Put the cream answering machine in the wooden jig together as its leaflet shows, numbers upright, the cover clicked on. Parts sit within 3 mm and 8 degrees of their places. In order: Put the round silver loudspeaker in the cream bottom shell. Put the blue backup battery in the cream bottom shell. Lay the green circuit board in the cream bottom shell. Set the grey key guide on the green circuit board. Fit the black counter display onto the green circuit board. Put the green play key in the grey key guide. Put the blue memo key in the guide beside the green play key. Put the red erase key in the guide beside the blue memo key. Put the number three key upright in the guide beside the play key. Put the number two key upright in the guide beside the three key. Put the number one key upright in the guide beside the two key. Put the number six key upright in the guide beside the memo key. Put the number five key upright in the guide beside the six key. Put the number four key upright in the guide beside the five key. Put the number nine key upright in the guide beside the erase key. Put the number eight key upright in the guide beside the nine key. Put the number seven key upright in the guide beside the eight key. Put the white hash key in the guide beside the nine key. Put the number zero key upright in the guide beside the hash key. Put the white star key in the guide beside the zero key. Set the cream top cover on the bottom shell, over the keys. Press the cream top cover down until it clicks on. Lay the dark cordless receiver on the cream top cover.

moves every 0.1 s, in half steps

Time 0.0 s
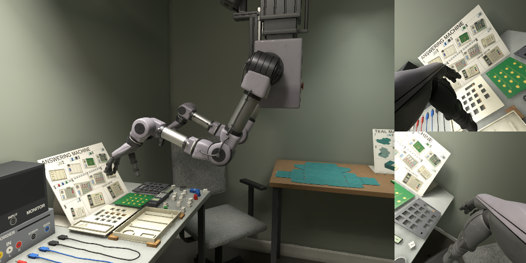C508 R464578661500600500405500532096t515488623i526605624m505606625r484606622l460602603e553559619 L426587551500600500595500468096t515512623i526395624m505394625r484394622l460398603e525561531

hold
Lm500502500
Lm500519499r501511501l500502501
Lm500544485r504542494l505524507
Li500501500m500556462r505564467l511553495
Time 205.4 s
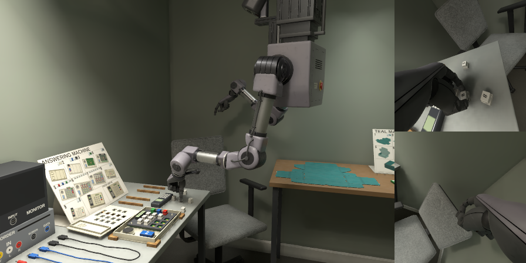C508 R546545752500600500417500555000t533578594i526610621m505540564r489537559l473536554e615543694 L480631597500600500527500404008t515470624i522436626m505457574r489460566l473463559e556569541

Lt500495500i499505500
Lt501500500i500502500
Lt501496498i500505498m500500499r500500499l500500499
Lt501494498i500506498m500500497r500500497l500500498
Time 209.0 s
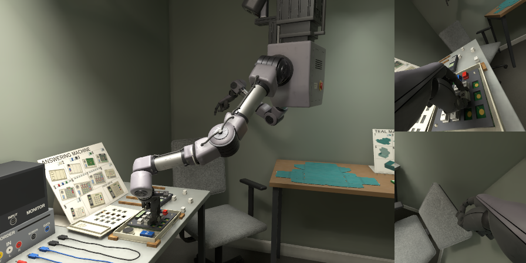C508 R546545752500600500417500555000t533578594i526610621m505540564r489537559l473536554e615543694 L460626532505599516498517401006t514468625i522439626m505455566r488459559l473462554e525545502

L499502496
L502504499l500499499
L500504500t501497499i500503499m500501502r500500502l500500501
Lt500502500i500498500m500501505r500501505l500501503
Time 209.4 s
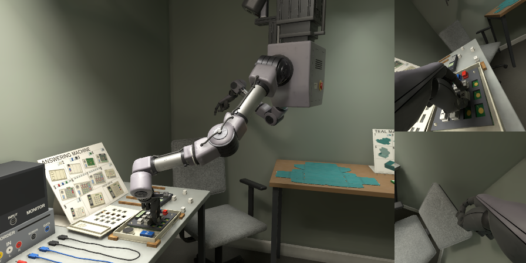C508 R546545752500600500417500555000t533578594i526610621m505540564r489537559l473536554e615543694 L460627532505599516498516401004t515467624i522440625m505456566r488459559l473461554e524545502

Lt500506500i500494500m500501507r500501506l500501506
Lt500507500i500494500m500500506r500501505
Li500495500r500500503l500500503
Lt500502500i500498500
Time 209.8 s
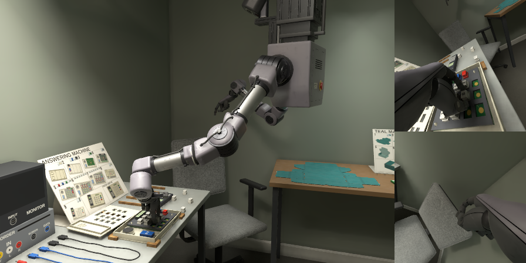C508 R546545752500600500417500555000t533578594i526610621m505540564r489537559l473536554e615543694 L460627532505599516498516401013t515473624i522434626m505457574r489460565l473462559e524545503

hold
hold
L499492498
L499484498
L499480498
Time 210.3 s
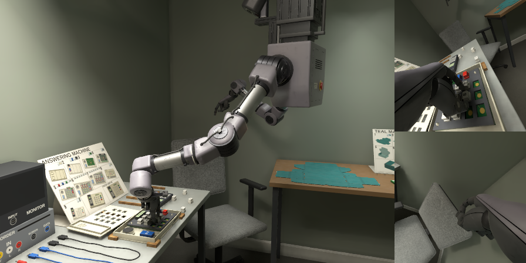C508 R546545752500600500417500555000t533578594i526610621m505540564r489537559l473536554e615543694 L460625532505599516498516401014t515474624i522433626m505456574r489460566l473462560e525544501

L502482499
L500488500
hold
L500500500
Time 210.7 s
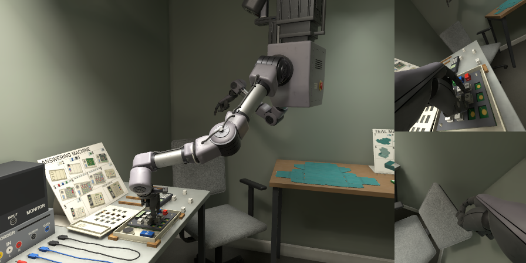C508 R546545752500600500417500555000t533578594i526610621m505540564r489537559l473536554e615543694 L460622531505599516498516401014t515474624i522433626m505456574r489460566l473462560e526544499

hold
hold
L512488517496500501500t500501500i500499500
L527478539494500502500
L545484562492500501500
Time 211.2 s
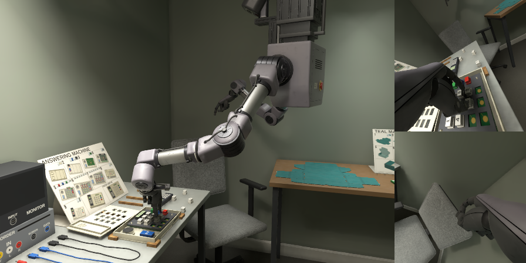C508 R546545752500600500417500555000t533578594i526610621m505540564r489537559l473536554e615543694 L462620535504599514498514401014t515474624i522433626m505456574r489460566l473462560e530544495

L556494580490500501500
L561498589491500503500
L560500587491500503500
L560500587491500503500
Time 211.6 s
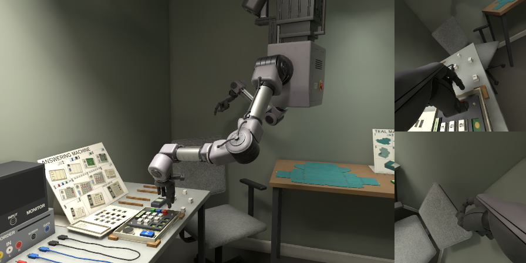C508 R546545752500600500417500555000t533578594i526610621m505540564r489537559l473536554e615543695 L475619552502600506497506400015t515474624i522433626m505456574r489460566l473462560e541550495

L560504585491500503500
L545520562492500503500
L527530539494500502500
L510522518
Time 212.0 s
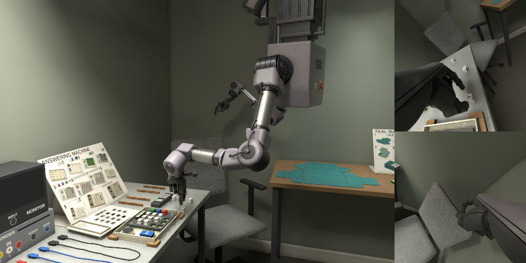C508 R546545752500600500417500555000t533578594i526610621m505540564r489537559l473536554e615543694 L484623566500600500498500400015t515474624i522433626m505456574r489460566l473462560e551560506

L505508507
hold
hold
hold
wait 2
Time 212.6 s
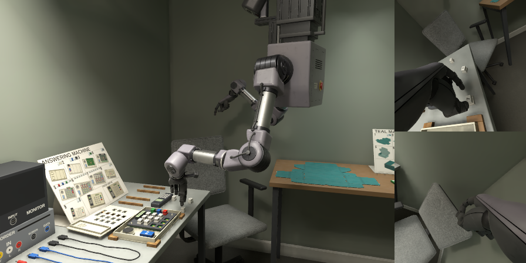C508 R546545752500600500417500555000t533578594i526610621m505540564r489537559l473536554e615543694 L485624567500600500497500400015t515474624i522433626m505456574r489460566l473462560e552561507

L499516498500502500500
L499530498
L500532500
L500526500
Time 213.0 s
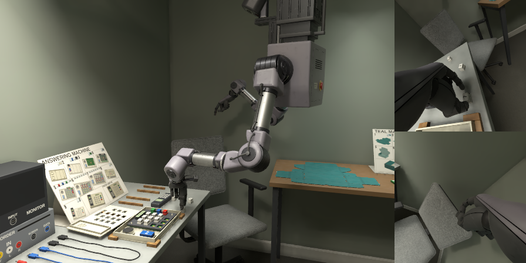C508 R546545752500600500417500555000t533578594i526610621m505540564r489537559l473536554e615543694 L485629566500600500497500400015t515474624i522433626m505456574r489460566l473462560e552562509

L500516500
hold
hold
Lt501498500i500502500
Lt500495500i499505500
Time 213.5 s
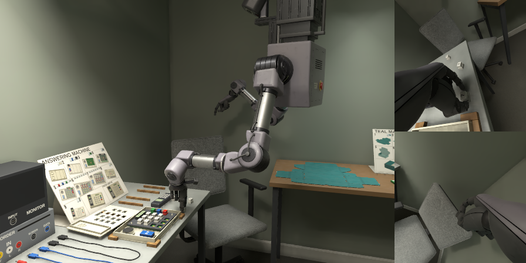C508 R546545752500600500417500555000t533578594i526610621m505540564r489537559l473536554e615543694 L485631566500600500497500400014t515474624i522433626m505456574r489460566l473462560e552562510

hold
Lt500495500i500505500
Lt500496500i499505500
Lt500496500i499505500
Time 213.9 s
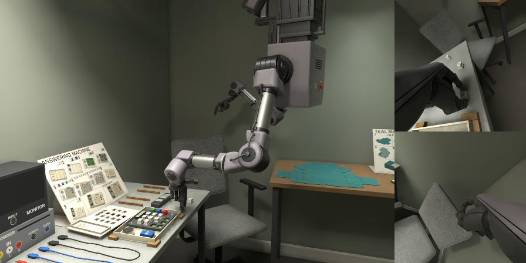C508 R546545752500600500417500555000t533578594i526610621m505540564r489537559l473536554e615543694 L485631566500600500497500400007t515469625i522438626m505456574r489460566l473462560e552562510

Lt501498499i500503499
Lt501495498i500505497m500500497r500500498l500500498
L500498500r500500497
L500478500t501492498i500507498m500500497l500500497
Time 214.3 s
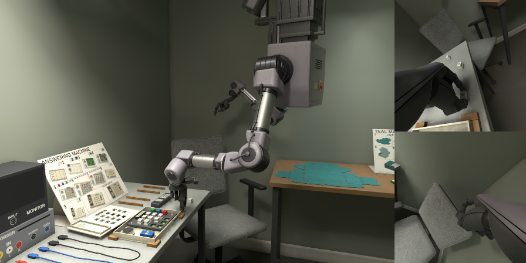C508 R546545752500600500417500555000t533578594i526610621m505540564r489537559l473536554e615543694 L485630566500600500497500400006t515469624i522439625m505456572r489460564l473462558e552562510

L497454497m500500497r500500497
L491440486502500499500t501493499m500500497r500500497l500500498
L481442471503500497500
L465462442505500496500m500500497r500499498l500500498
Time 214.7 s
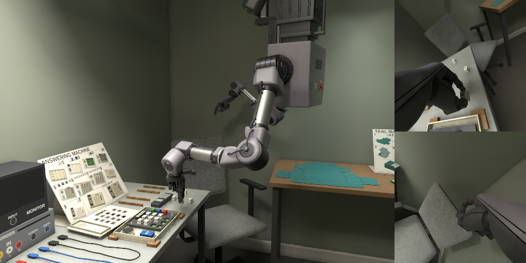C508 R546545752500600500417500555000t533578594i526610621m505540564r489537559l473536554e615543695 L482618562501600501497501400005t515468624i522439626m505456568r489460561l473462556e549558502

L448484419509500497500
L439498407509500497500
L437500406509500497500r500499499l500499499
L439498407509500497500
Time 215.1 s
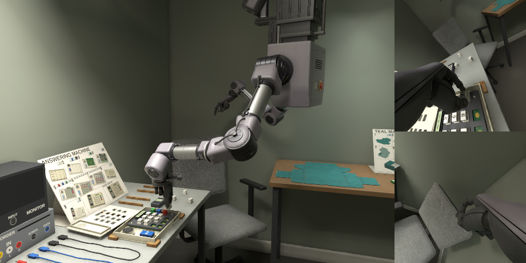C508 R546545752500600500417500555000t533578594i526610621m505540564r489537559l473536554e615543694 L470618543503600508497508400005t515468624i522439626m505456566r488458559l473462554e537546492

L439500405509500497500
L439508407509500497500
L449516423508500497500
L470532451504500499500
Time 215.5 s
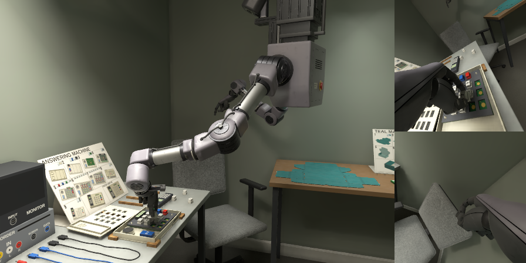C508 R546545752500600500417500555000t533578594i526610621m505540564r489537559l473536554e615543694 L458619525505599515497515401005t514468624i522439626m505456566r488458559l473461554e525541496

L490542482
L502534499
hold
hold
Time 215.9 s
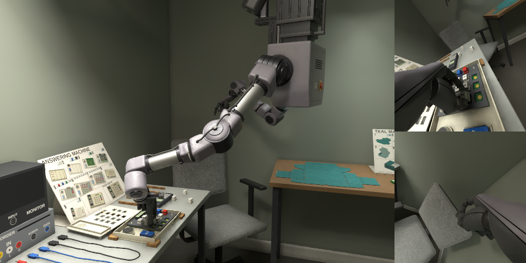C508 R546545752500600500417500555000t533578594i526610621m505540564r489537559l473536554e615543694 L458625524505599515497515401005t514468624i522439626m505456566r488458559l473461554e520542503

hold
hold
hold
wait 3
L502502499503498501500
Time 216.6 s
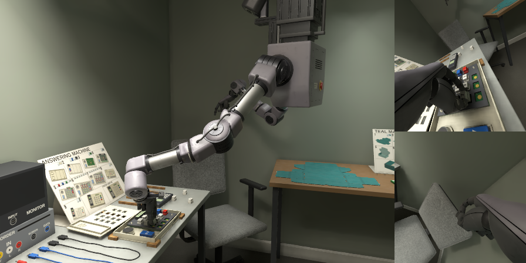C508 R546545752500600500417500555000t533578594i526610621m505540564r489537559l473536554e615543694 L458625524505599515497515401005t514468624i522439626m505456566r488458559l473461554e520542503

L501504497503498503500
L501506497
L501506497
L500506500
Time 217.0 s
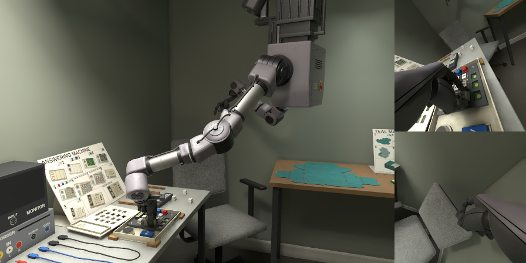C508 R546545752500600500417500555000t533578594i526610621m505540564r489537559l473536554e615543694 L458626524504599516497516401005t514468624i522439626m505456566r488458559l473461554e520542503

L499504496
L499504498
L500504500t501495499i500505499
Lt500499500i500501500
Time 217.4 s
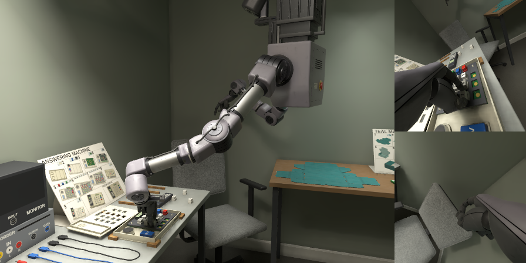C508 R546545752500600500417500555000t533578594i526610621m505540564r489537559l473536554e615543694 L458627524504599516497516401002t515466624i521442625m505456566r488458559l473461554e519542504

Lt499503501i500497501
Li500497500
Lt500503500i500497500
Lt500503500
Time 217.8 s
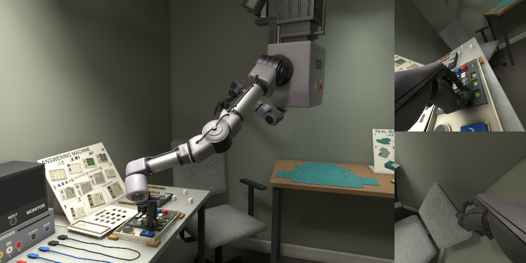C508 R546545752500600500417500555000t533578594i526610621m505540564r489537559l473536554e615543694 L458627524504599516497516401007t514469625i522438626m505456566r488458559l473461554e519542504

Lt500504500i500496500
Lt500504500i500496500m500500504r500501503l500501503
Lm500500506r500501505l500501504
L499500498t501502500m500500506r500501505l500501504
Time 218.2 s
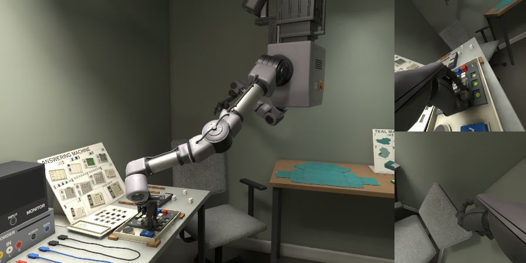C508 R546545752500600500417500555000t533578594i526610621m505540564r489537559l473536554e615543694 L458627524504599516497516401013t514473625i522434626m505456571r489459562l473462557e519542504

Lm500500504r500501504l500500503
L499492498
L499484498r500501502
L499480498m500500501
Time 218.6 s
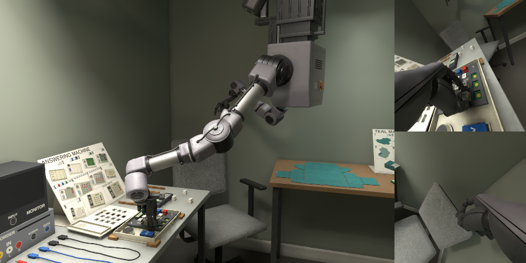C508 R546545752500600500417500555000t533578594i526610621m505540564r489537559l473536554e615543694 L458625523504599516497516401013t515474625i522434626m505457574r489460566l473462559e520542502

L500480500
L500488500
hold
hold
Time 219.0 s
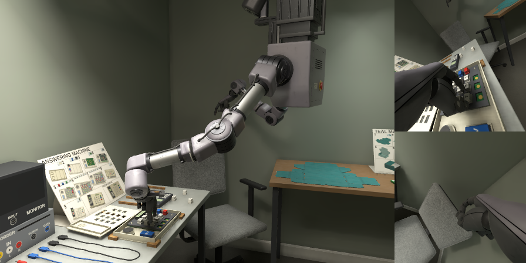C508 R546545752500600500417500555000t533578594i526610621m505540564r489537559l473536554e615543694 L457622523504599516497516401013t515474625i522434626m505457574r489460566l473462559e522541500

hold
hold
L509488520500502500500t500501500i500499500
L522478543498506501500
L535484570496508501500
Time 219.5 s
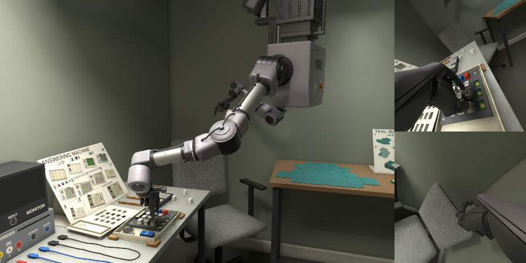C508 R546545752500600500417500555000t533578594i526610621m505540564r489537559l473536554e615543694 L460620529504599514495514401015t515474625i522433626m505457574r489460566l473462559e525542496

L545494590494510502500
L550500599494512502500
L547500598496512501500
L547500596496512501500
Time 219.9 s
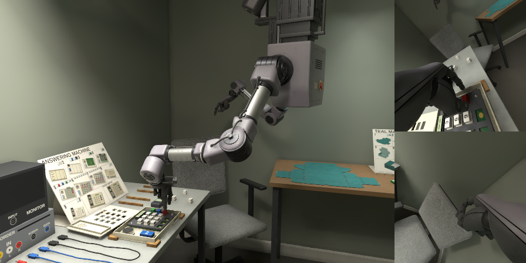C508 R546545752500600500417500555000t533578594i526610621m505540564r489537559l473536554e615543694 L470619550504599510486510401015t515475625i522433626m505457574r489460566l473462559e534548497

L547500598494512502500
L547500598494512502500
L547500596494512502500
L548500600494512502500
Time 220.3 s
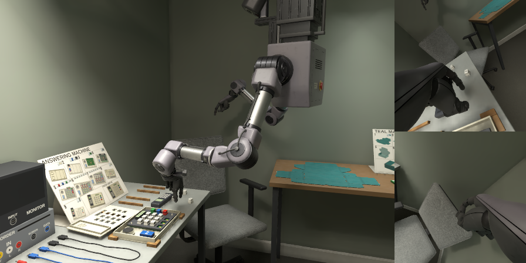C508 R546545752500600500417500555000t533578594i526610621m505540564r489537559l473536554e615543694 L481619570503600505477506403015t515475625i522433626m505457574r489460566l473462559e542559509

L548500600494512502500
L549500597494512502500
L545504590495510504500
L535518570495508504500
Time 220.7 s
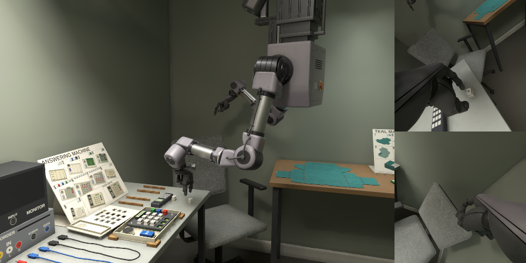C508 R546545752500600500417500555000t533578594i526610621m505540564r489537559l473536554e615543694 L490620590501600501470502405015t515475625i522433626m505457574r489460566l473462559e550567530

L523530547496506501500
L510524522
hold
hold
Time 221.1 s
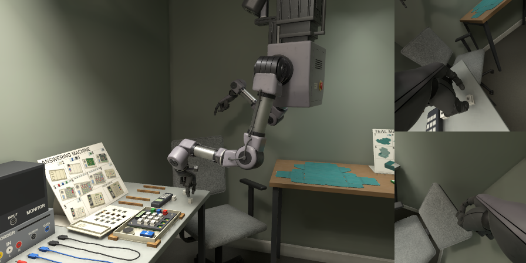C508 R546545752500600500417500555000t533578594i526610621m505540564r489537559l473536554e615543694 L492624594500600500468500405015t515475625i522433626m505457574r489460566l473462559e553568538

hold
hold
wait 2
L500516500
L500530500
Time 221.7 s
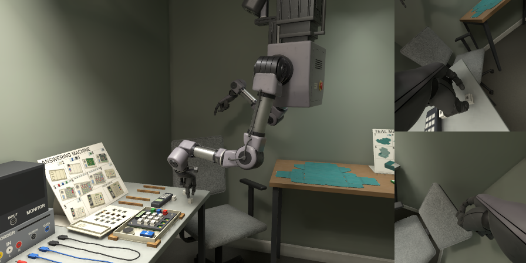C508 R546545752500600500417500555000t533578594i526610621m505540564r489537559l473536554e615543694 L492626594500600500468500405015t515475625i522433626m505457574r489460566l473462559e553568538

L500532500
L500524500
L500514500
hold
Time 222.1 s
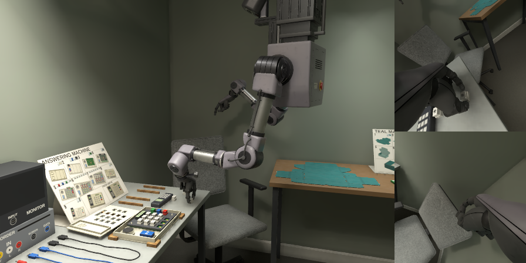C508 R546545752500600500417500555000t533578594i526610621m505540564r489537559l473536554e615543694 L492631594501600500468500405015t515475625i522433626m505457574r489460566l473462559e553568539

hold
Lt500497500i500502500
Lt500493500i499505500
hold
Lt500494500i499505500
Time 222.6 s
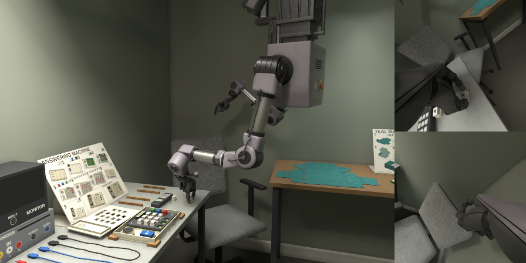C508 R546545752500600500417500555000t533578594i526610621m505540564r489537559l473536554e615543694 L492631594500600500468500405008t515469625i522437626m505457574r489460566l473462559e553568539

Lt500494500i499506500
Lt500497499i500503499
Lt501494498i500506498m500500498r500499498l500500499
Lm500500497r500500497l500500497
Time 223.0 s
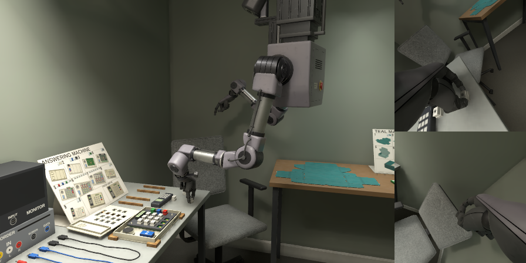C508 R546545752500600500417500555000t533578594i526610621m505540564r489537559l473536554e615543694 L492631594500600500468500405006t515468625i522438626m505457574r489460566l473462559e553568539

L500498500t501492498i499508498m500500497
L500478500m500500497r500500497
L499454498m500500497r500500497l500500498
L493442487500498500500
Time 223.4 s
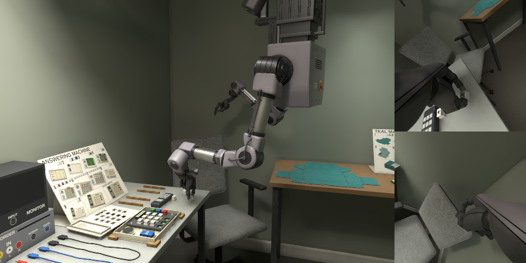C508 R546545752500600500417500555000t533578594i526610621m505540564r489537559l473536554e615543694 L492626594500600500468500405005t514467625i522439626m505456570r489460562l473462556e553568538

L487442471502496499500t502492498m500500497r500499498l500499498
L474462439505492496500
L465484413507488495500
L458498400507484495500
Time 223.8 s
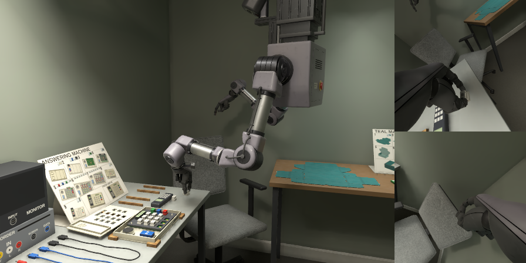C508 R546545752500600500417500555000t533578594i526610621m505540564r489537559l473536554e615543695 L487617582501600503473503404005t514467625i522439626m505456567r488459560l473461554e549565522

L458500398507484495500
L457500396507484495500
L459500396508484497500
L459502396509484497500
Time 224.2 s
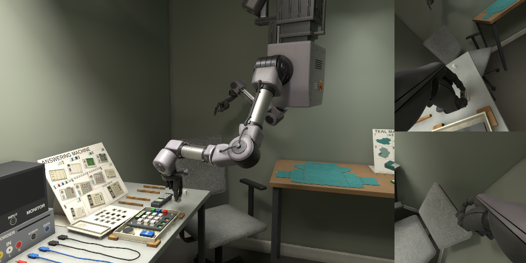C508 R546545752500600500417500555000t533578594i526610621m505540564r489537559l473536554e615543695 L479617561504600508485509401005t514467625i522439626m505456567r488459560l473461554e541554500

L459502398509486497500
L459506402508486497500
L465516413506486498500
L480532450504492499500
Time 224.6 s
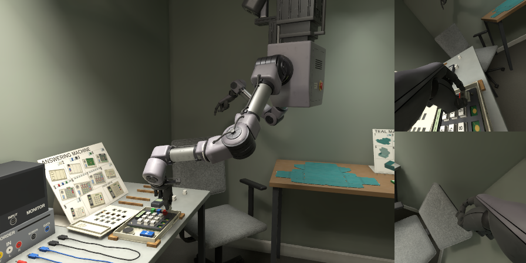C508 R546545752500600500417500555000t533578594i526610621m505540564r489537559l473536554e615543694 L470619540505599514496515401005t514467625i522439626m505456567r488459560l473461554e535544490

L493542479
L500530500
hold
hold
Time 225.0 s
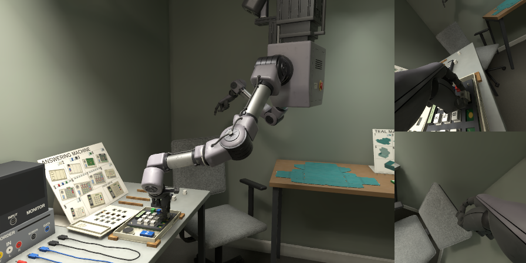C508 R546545752500600500417500555000t533578594i526610621m505540564r489537559l473536554e615543694 L469625538505599515497515401005t514467625i522439626m505456567r488459560l473461554e534546494

hold
hold
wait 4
L501502497500496500500
L501504496502494499500
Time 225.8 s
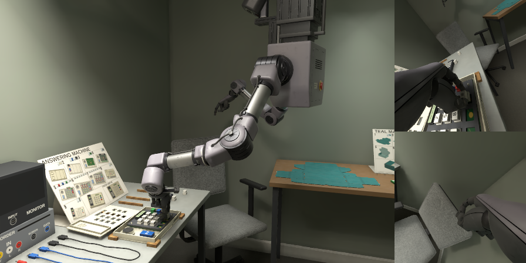C508 R546545752500600500417500555000t533578594i526610621m505540564r489537559l473536554e615543694 L469625538505599515498515401005t514467625i522439626m505456567r488459560l473461554e535546493

L501506496
L499506498
L500506500
L499504498
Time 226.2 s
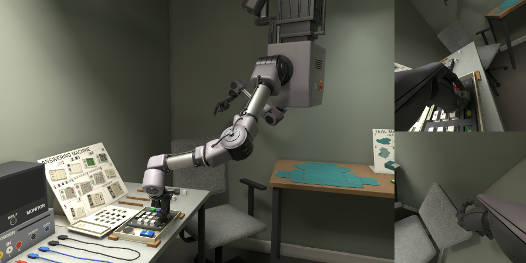C508 R546545752500600500417500555000t533578594i526610621m505540564r489537559l473536554e615543694 L470626537505599516500516401005t514467625i522439626m505456567r488459560l473461554e535546494

L499504498
L500504500t502496499i500505498m500500499r500500499
Lt501499500i500501500m500500499
L499502498t500501500i500499500m500500501r500500501
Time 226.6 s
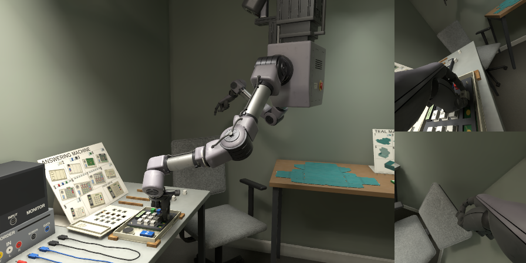C508 R546545752500600500417500555000t533578594i526610621m505540564r489537559l473536554e615543694 L469627537505599516499516401005t515467625i522438626m505456566r488459559l473461554e534546494

Lt500501500m500500501r500500501
Lt500502500i500500499
Lt500502500i500499500
Lt500503500i500497500
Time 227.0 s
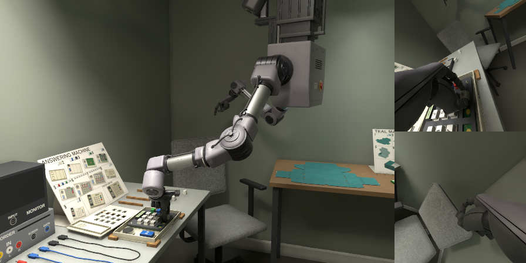C508 R546545752500600500417500555000t533578594i526610621m505540564r489537559l473536554e615543694 L469627537505599516499516401008t514469625i522436626m505456567r488459560l473461554e534546494

Lt500505500i500495500m500500502r500500502l500501502
Li500497500m500500504r500501503l500501503
Li500499500m500500505r500501504l500501504
L500498500m500500504r500501504l500500503
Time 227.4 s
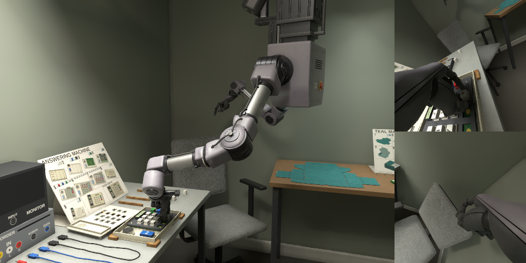C508 R546545752500600500417500555000t533578594i526610621m505540564r489537559l473536554e615543694 L469627537505599516499516401014t514474625i522432626m505457571r489460563l473462557e534546494

L500492500m500500503l500500502
L499484498t501500500
L499480498l500500501
L499480498
